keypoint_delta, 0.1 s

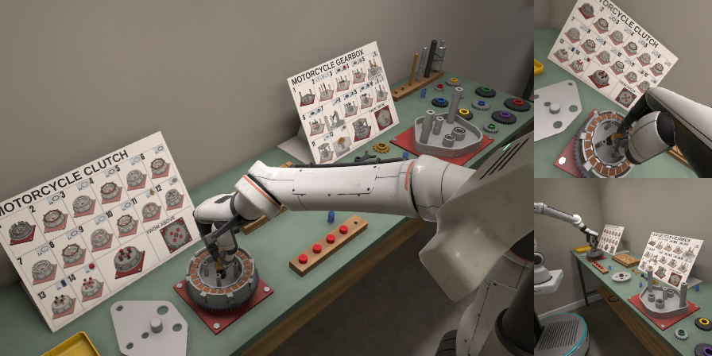R -111 769 682, 1 100 -2, -66 2 75, 0, tips 21 50 176, 23 77 177, 9 64 89, -15 61 79, -31 59 72. Base. Camera 1727, -1 63 78, 100 1 0

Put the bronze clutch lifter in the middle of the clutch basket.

R501502501500500498500500498t501512496i502487495m500500500r500500500l501500500 B500500500
